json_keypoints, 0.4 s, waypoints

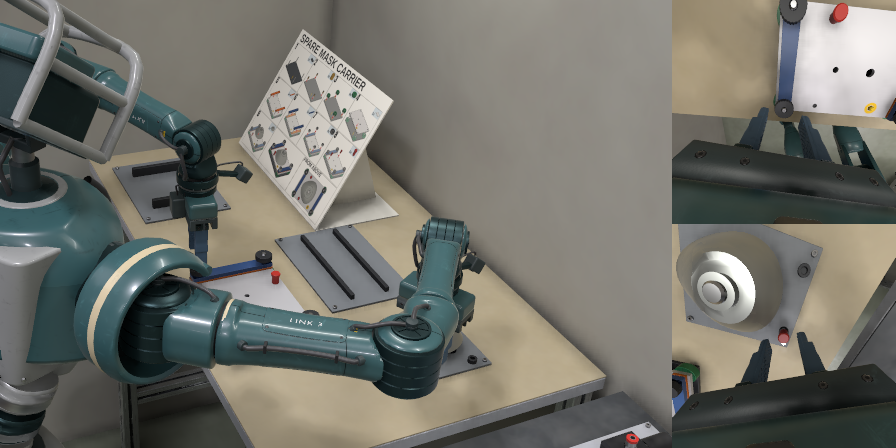R 493 -355 54, 1 1 -100, 12 -99 0, 37. L 392 74 91, 0 1 -100, -52 -85 -1, 43. Base. Camera -585 -1004 1002, 68 54 -50, 65 -76 6
{"right": {"points": [491.9, -355.2, 174.2, 489.3, -326.5, 54.4, 495.8, -382.7, 54.1]}, "left": {"points": [391.4, 72.8, 210.9, 375.4, 46.6, 90.7, 408.4, 100.4, 91.1]}, "base": [0.0, 0.0, 0.000]}

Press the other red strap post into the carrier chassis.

{"right": {"points": [493.5, -353.6, 151.8, 491.0, -325.8, 31.7, 497.5, -382.0, 31.9]}, "left": {"points": [391.4, 72.5, 210.8, 375.4, 46.4, 90.6, 408.4, 100.1, 91.0]}, "base": [0.1, 0.0, 0.000]}
